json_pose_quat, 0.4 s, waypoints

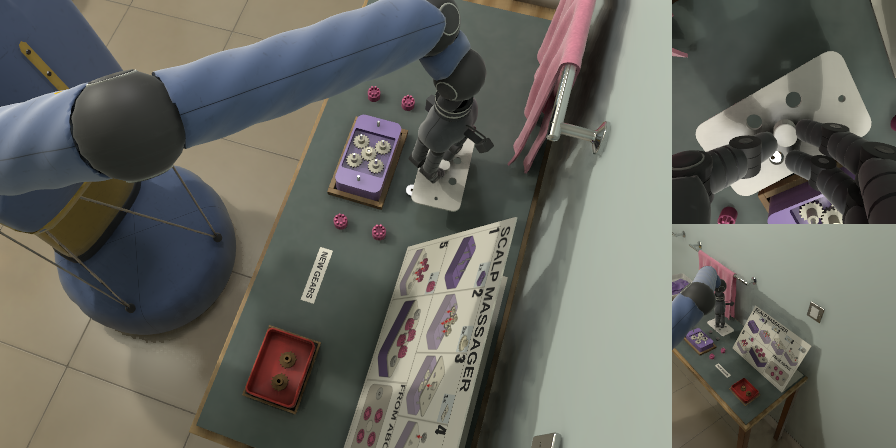R 808 296 101, 1 0 -100, -34 -94 0, 11, tips 0 -17 175, 15 19 178, -15 12 176. Camera 942 -239 1114, -23 30 -93, 87 48 -5
{"arm": {"position": [0.808, 0.296, 0.101], "rotation": [0.001, -0.985, 0.171, -0.003], "gripper": 0.011, "thumb": [0.000, -0.017, 0.175], "index": [0.015, 0.019, 0.178], "middle": [-0.015, 0.012, 0.176]}}

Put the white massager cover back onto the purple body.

{"arm": {"position": [0.706, 0.277, 0.121], "rotation": [0.000, -0.984, 0.179, -0.001], "gripper": 0.000, "thumb": [0.000, -0.012, 0.173], "index": [0.015, 0.010, 0.175], "middle": [-0.015, 0.013, 0.176]}}
